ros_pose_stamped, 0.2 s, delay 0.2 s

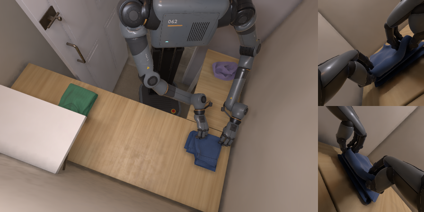R 487 143 853, 50 -8 -87, 87 9 49, 14, tips 17 33 123, 25 63 125, 6 64 124, -14 61 121. L 539 265 855, 43 -21 -88, -75 45 -48, 13, tips 17 -34 123, 25 -63 124, 6 -64 124, -14 -62 121. Base. Camera 634 -217 1887, -32 11 -94, 11 99 8
right_pose: {position: {x: 0.4874, y: 0.1432, z: 0.8533}, orientation: {x: 0.660, y: 0.705, z: 0.145, w: 0.215}}
right_gripper: {position: 0.0142}
right_thumb: {thumb_x: 0.0172, thumb_y: 0.0329, thumb_z: 0.1230}
right_index: {index_x: 0.0250, index_y: 0.0633, index_z: 0.1248}
right_middle: {middle_x: 0.0056, middle_y: 0.0639, middle_z: 0.1242}
right_ring: {ring_x: -0.0138, ring_y: 0.0605, ring_z: 0.1206}
left_pose: {position: {x: 0.5389, y: 0.2653, z: 0.8553}, orientation: {x: -0.481, y: 0.841, z: -0.205, w: 0.138}}
left_gripper: {position: 0.0129}
left_thumb: {thumb_x: 0.0169, thumb_y: -0.0341, thumb_z: 0.1229}
left_index: {index_x: 0.0250, index_y: -0.0634, index_z: 0.1243}
left_middle: {middle_x: 0.0056, middle_y: -0.0636, middle_z: 0.1241}
left_ring: {ring_x: -0.0139, ring_y: -0.0615, ring_z: 0.1209}
base: {forward: 0.0000, left: 0.0000, turn_left: 0.000}

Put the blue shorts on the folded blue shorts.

right_pose: {position: {x: 0.4761, y: 0.1410, z: 0.8553}, orientation: {x: 0.663, y: 0.712, z: 0.122, w: 0.196}}
right_gripper: {position: 0.0325}
right_thumb: {thumb_x: 0.0163, thumb_y: 0.0219, thumb_z: 0.1237}
right_index: {index_x: 0.0256, index_y: 0.0696, index_z: 0.1244}
right_middle: {middle_x: 0.0056, middle_y: 0.0695, middle_z: 0.1247}
right_ring: {ring_x: -0.0147, ring_y: 0.0695, ring_z: 0.1209}
left_pose: {position: {x: 0.5285, y: 0.2690, z: 0.8574}, orientation: {x: -0.485, y: 0.848, z: -0.174, w: 0.121}}
left_gripper: {position: 0.0324}
left_thumb: {thumb_x: 0.0166, thumb_y: -0.0232, thumb_z: 0.1234}
left_index: {index_x: 0.0257, index_y: -0.0730, index_z: 0.1242}
left_middle: {middle_x: 0.0056, middle_y: -0.0697, middle_z: 0.1242}
left_ring: {ring_x: -0.0147, ring_y: -0.0705, ring_z: 0.1209}
base: {forward: 0.0001, left: 0.0000, turn_left: 0.000}
